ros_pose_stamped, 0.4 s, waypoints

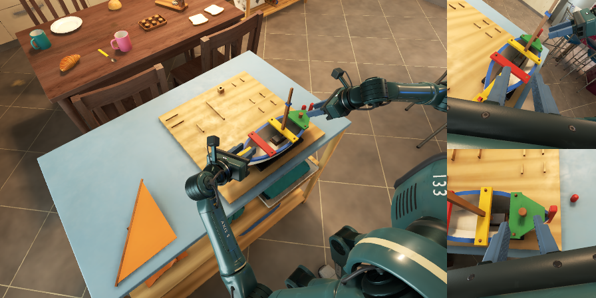R 489 -146 170, 63 15 -76, 23 -97 0, 36. L 490 152 198, 26 -90 -36, -91 -35 23, 32. Base. Camera 171 444 820, 48 -32 -82, -60 -80 -4
right_pose: {position: {x: 0.4889, y: -0.1456, z: 0.1695}, orientation: {x: -0.933, y: -0.106, z: -0.342, w: 0.041}}
right_gripper: {position: 0.0356}
left_pose: {position: {x: 0.4903, y: 0.1517, z: 0.1982}, orientation: {x: 0.715, y: -0.409, z: 0.408, w: 0.394}}
left_gripper: {position: 0.0322}
base: {forward: 0.0000, left: 0.0000, turn_left: 0.000}

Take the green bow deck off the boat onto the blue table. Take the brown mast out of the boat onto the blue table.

right_pose: {position: {x: 0.4888, y: -0.1457, z: 0.1696}, orientation: {x: -0.933, y: -0.106, z: -0.342, w: 0.041}}
left_pose: {position: {x: 0.5158, y: 0.0429, z: 0.2172}, orientation: {x: 0.662, y: -0.598, z: 0.318, w: 0.319}}
base: {forward: 0.0002, left: -0.0002, turn_left: 0.000}
